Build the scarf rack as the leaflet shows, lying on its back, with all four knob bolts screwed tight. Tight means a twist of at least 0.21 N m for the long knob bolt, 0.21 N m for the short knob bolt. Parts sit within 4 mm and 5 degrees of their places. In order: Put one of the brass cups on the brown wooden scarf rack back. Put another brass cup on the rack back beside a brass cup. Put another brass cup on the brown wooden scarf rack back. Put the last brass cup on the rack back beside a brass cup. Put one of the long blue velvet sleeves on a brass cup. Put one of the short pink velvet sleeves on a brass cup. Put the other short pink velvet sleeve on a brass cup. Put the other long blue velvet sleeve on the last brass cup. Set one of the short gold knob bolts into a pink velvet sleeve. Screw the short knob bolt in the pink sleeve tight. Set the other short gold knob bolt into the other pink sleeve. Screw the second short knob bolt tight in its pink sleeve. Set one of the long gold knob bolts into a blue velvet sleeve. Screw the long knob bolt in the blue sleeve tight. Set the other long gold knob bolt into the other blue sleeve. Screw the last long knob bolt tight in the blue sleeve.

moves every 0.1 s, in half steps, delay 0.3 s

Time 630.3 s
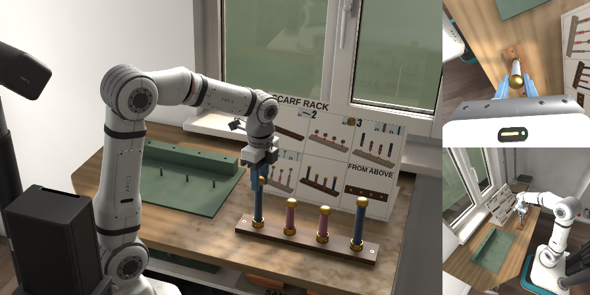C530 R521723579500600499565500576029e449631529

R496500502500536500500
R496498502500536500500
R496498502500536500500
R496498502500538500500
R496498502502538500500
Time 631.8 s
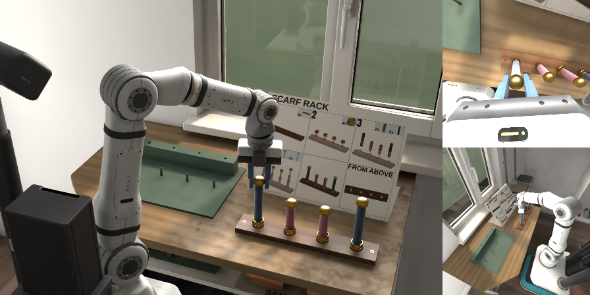C530 R521723579500600500598500482029e449631530

R498498500500536500500
R498498500500534500500
R498498500500522500500
hold
hold
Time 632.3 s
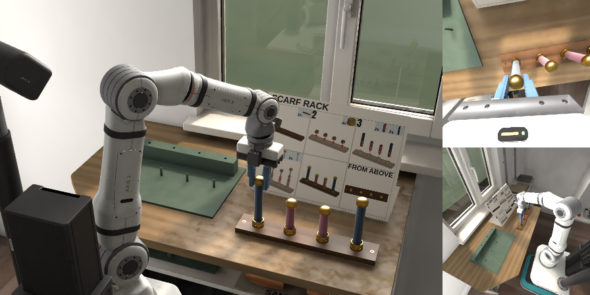C530 R521723579500600500587500450029e449631530

R498498500500500500514
R498498500500498500510
hold
hold
hold
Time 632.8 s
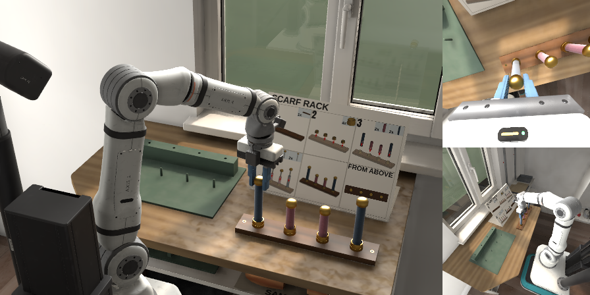C530 R520723579500600500583500444035e449631529

hold
R500500500500494500500
R500500500500458500500
R500500500500418500500
R500500500500398500500
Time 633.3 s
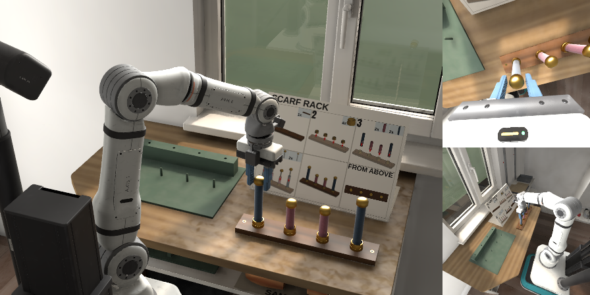C530 R520723578500600500583500445039e449631529

R500500500500396500500
R500500500500396500500
R500500500500396502500
R500500500500394502500
R502500500500394500500
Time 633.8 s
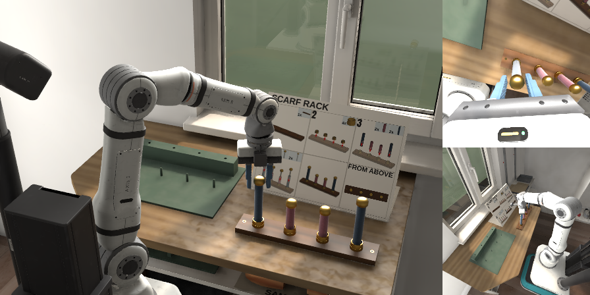C530 R520723579501600500599500511039e449631529

R500498500500396500500
R500498500500396500500
R500500500500396500500
R500500500500396500500
R500500500500396502500
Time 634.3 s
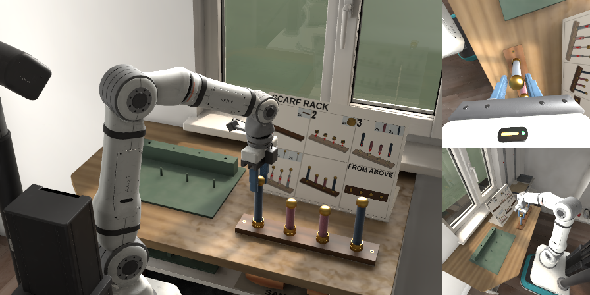C530 R520723579500600500537500593039e449631529

R500500500498396502500
R500500500500396500500
R500500500500394500500
R500500498500394500500
R500500500500396500500
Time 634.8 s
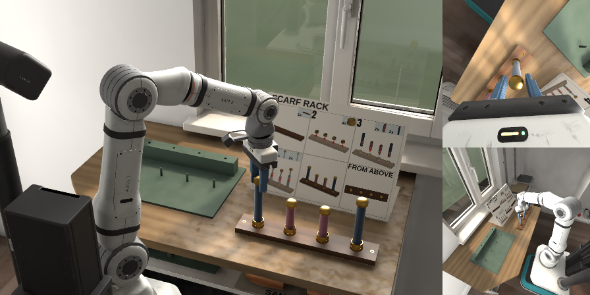C530 R520723579500600499452500588039e449631530

R500498500500396500500
R500498500500396500500
R500500500500396500500
R500500500500396500500
R500500500500394500500
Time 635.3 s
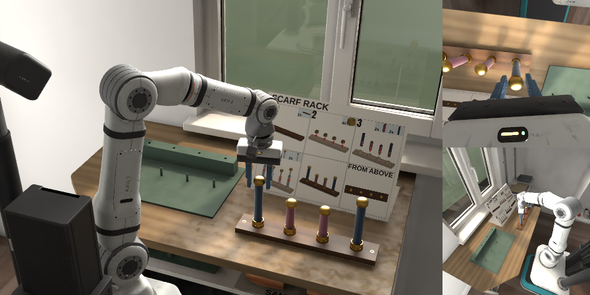C530 R520723579500600500400500499039e449631529

R500500500500402500500
R500500500500440500500
R500500500500478500500
hold
hold
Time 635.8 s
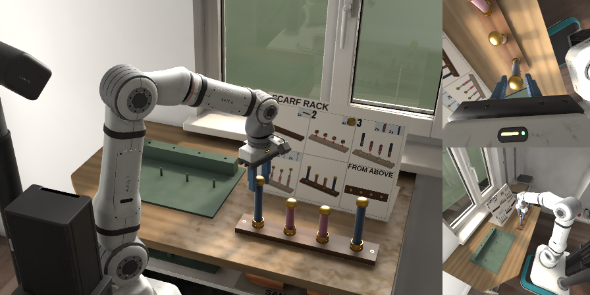C530 R520723579500600500440500420039e449631529

R500498500500500500461
hold
hold
hold
hold
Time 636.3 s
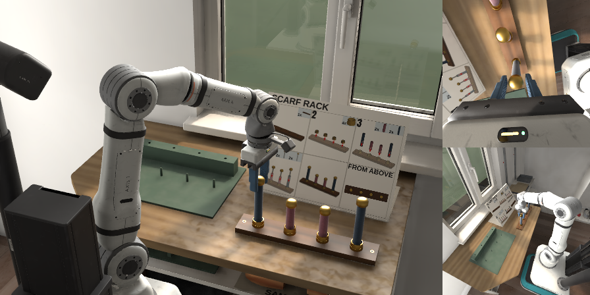C530 R520723579500600500444500417034e449631529

hold
R498500498500512500500
R498500498500524500500
R498500498500528500500
R498500498500528500500
R498500498500530500500
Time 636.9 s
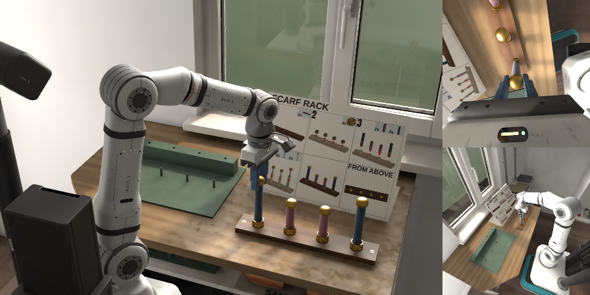C530 R520723579500600500441500419029e449631529

R500500498500530500500
R498500500500528500500
R498500498500528500500
R498500498500528500500
R498500498500530500500
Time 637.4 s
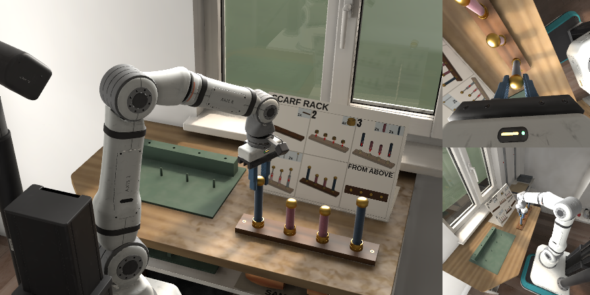C530 R520723579500600500422500438029e449631529

R498500498500530500500
R500500498500528500500
R498500498500528500500
R498500498500530500500
R498500498500530500500
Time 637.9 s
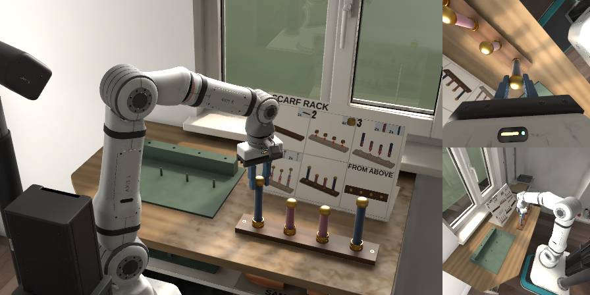C530 R520723579500600500407500462029e449631529

R498500498500528500500
R498500498500522500500
R498500498500516500500
R498500500498512500500
R498500500498512500500
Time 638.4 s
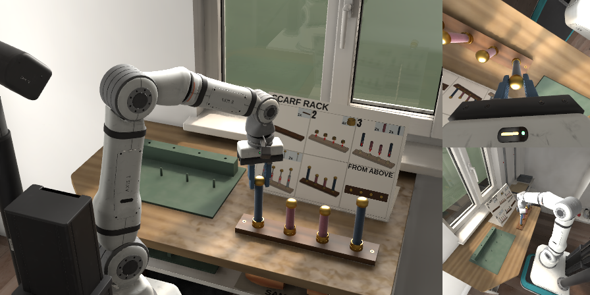C530 R520723579500600500401500484029e449631529

R498500500500512500500
R498500498500510500500
R498500498500510500500
R498500498500512500500
R498500500500512500500
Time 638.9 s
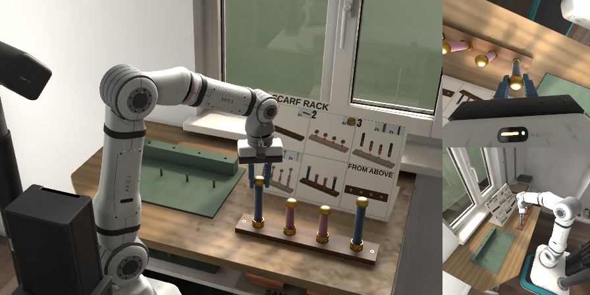C530 R520723579500600499400500495029e449631529

R498500500500512500500
R498500500500512500500
R498500500500512500500
R500500500500496500500
hold
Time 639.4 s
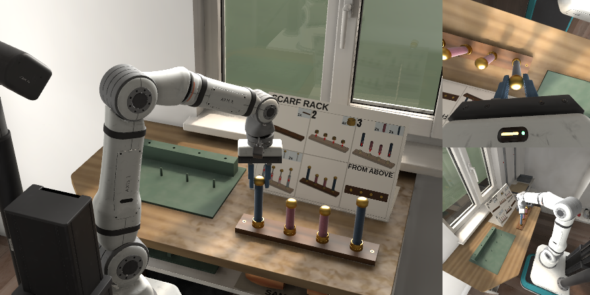C530 R520723579500600499400501504029e449631529

hold
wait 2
R500500500500504500500
R500500500500508500500
R500500500500512500500
R500500500500514500500
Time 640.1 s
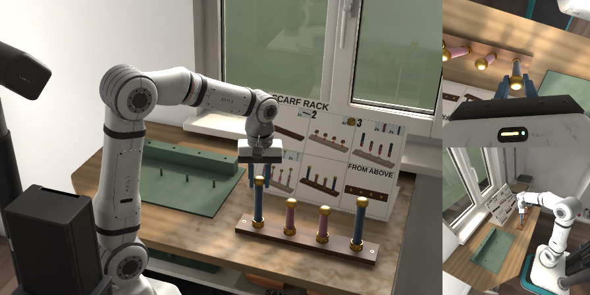C530 R520723579500600499400500504029e449631529

R500498500500516500500
R500498500500516500500
R500498500500514500500
R500500498500512500500
hold
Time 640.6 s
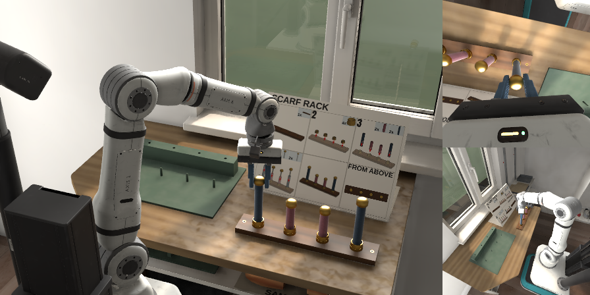C530 R520723579500600499401500513029e449631529

R500500498500504500500
hold
hold
hold
R500500500500512500500
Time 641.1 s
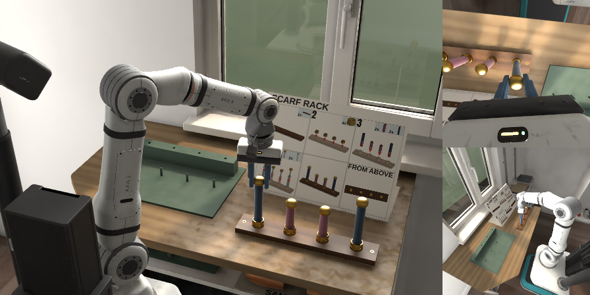C530 R520723579500600499402500520029e449631529

R500500498500524500500
R500500500500528498500
R500500500500528498500
R500500500500528500500
R500500500500528500500
R500500500500528500500
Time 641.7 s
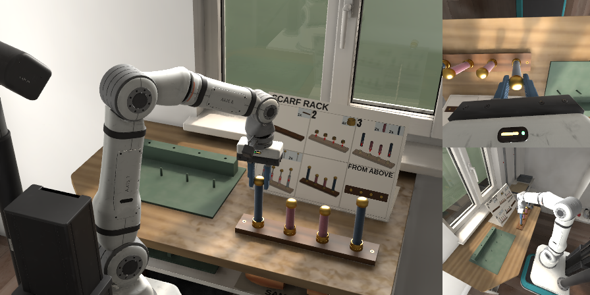C530 R520723579501600499406501534029e449631529

R500500500500526500500
R500500500500518500500
hold
hold
hold
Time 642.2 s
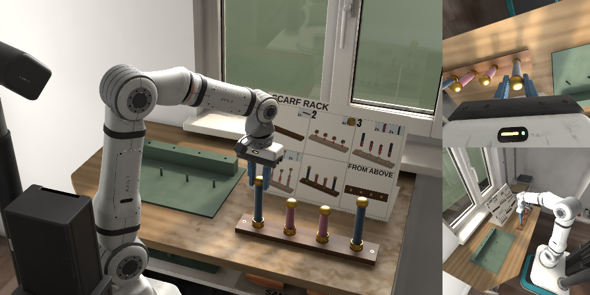C530 R520723579500600499416501554029e449631529

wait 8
R500500500500504500500
R500500500500508500500
R500502500500510500500
R500502500500512500500
R500502500500512500500
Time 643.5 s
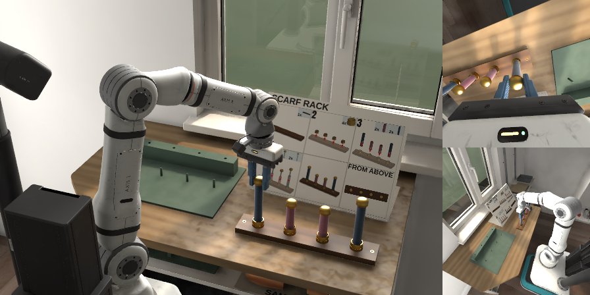C530 R520723579500600499418501558029e449631529

R500502500500512500500
R500502500500512500500
R500502500500512500500
R500502500500510500500
R500502500500510500500
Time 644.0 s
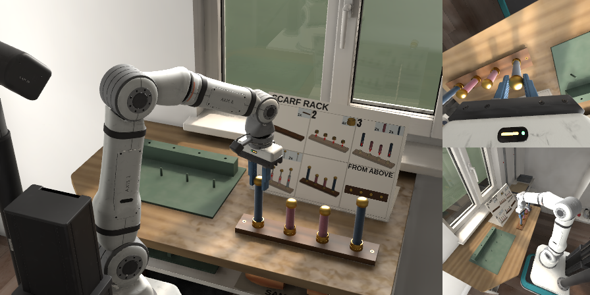C530 R520723579500600499424501565029e449631530

R500502500500508500500
hold
hold
hold
hold
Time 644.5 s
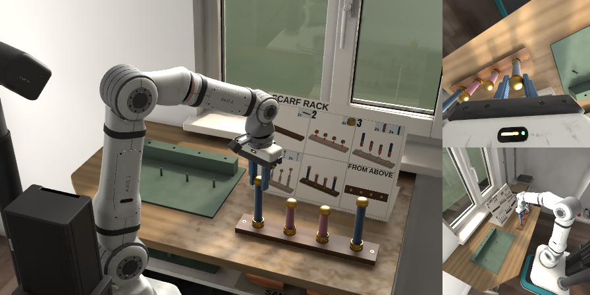C530 R520723579500600499428500570029e449631530

R500502500500502500520
hold
hold
hold
hold
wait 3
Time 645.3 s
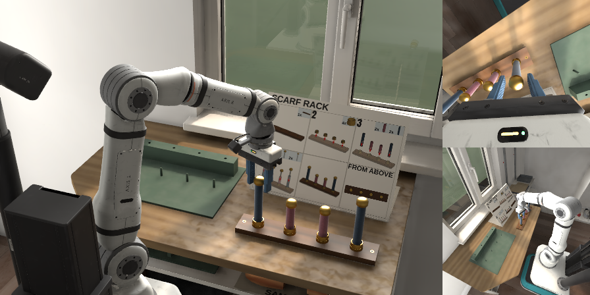C530 R520724579500600499429500570049e449631530

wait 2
R500484500500500500540
R498466500500500500540
R498446500500500498540
R498436500500500500540
R488436499500496500540
R476442498500490500537
R460448499500484500500
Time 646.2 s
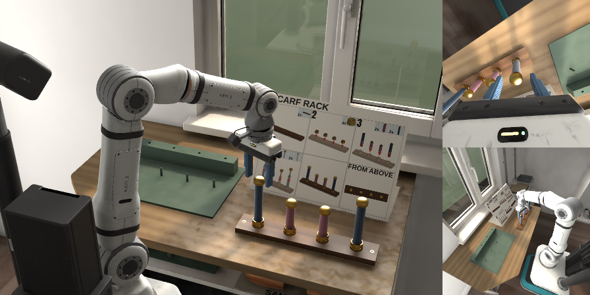C530 R520717579501600499429501570064e447631528

R450456498500480500500
R444460497500476502500
R440460497500474502500
R440462499500476500500
R440462501500476500500
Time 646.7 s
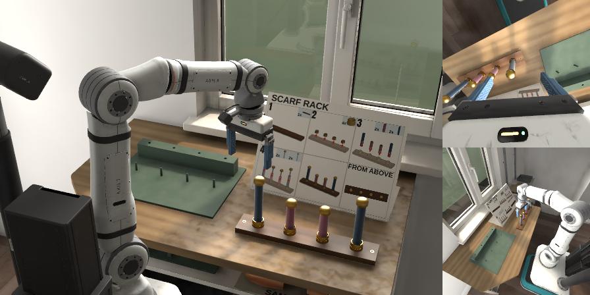C530 R512702578501600500422501562109e439630522

R444464501500478502500
R452470500500480502500
R464478499500486502500
R478484500500492500500
R492490501500496500500
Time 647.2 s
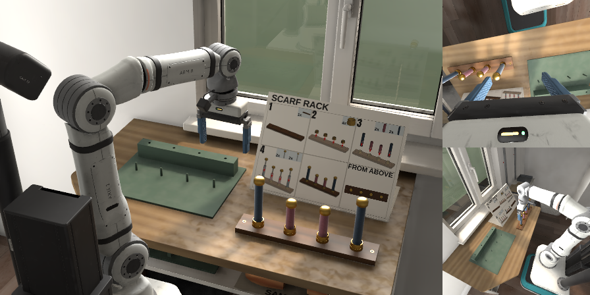C530 R495691578501600500409501541110e428630512

R496496500
hold
hold
hold
hold
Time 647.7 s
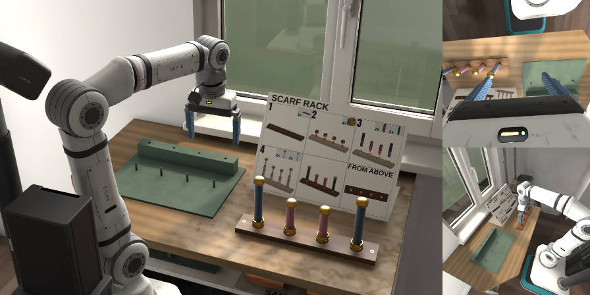C530 R491688578501600500407501535110e427630511

hold
hold
hold
hold
hold
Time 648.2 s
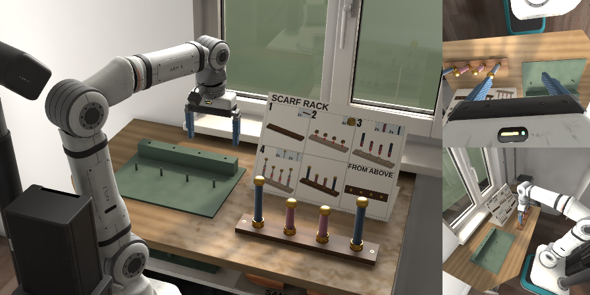C530 R491688578500600500407501536110e427630511

hold
hold
hold
hold
hold
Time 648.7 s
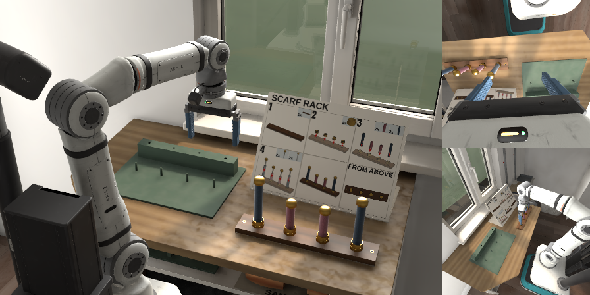C530 R491688578500600500407501536110e427630511

done
